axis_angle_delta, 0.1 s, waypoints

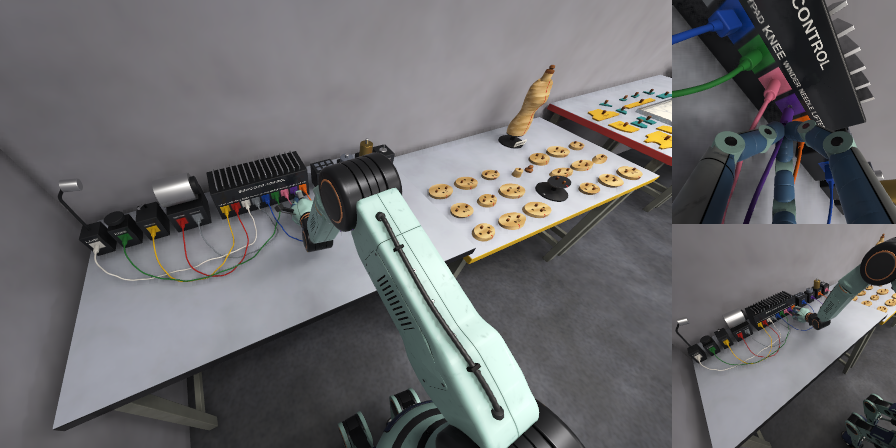R 733 55 48, 97 -3 -26, 10 -87 48, 3, tips 0 -8 147, 7 5 147, -10 6 148. Base. Camera 46 181 681, 62 -24 -75, -37 -93 0

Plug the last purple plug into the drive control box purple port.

position: 0.1 0.0 0.0; rotation: 0.21 0.68 -0.71 0.6; gripper: 0.0; thumb: 0.0 0.0 0.0; index: -0.1 0.0 0.0; middle: 0.3 -0.2 -0.2
base: -0.1 0.0 0.0
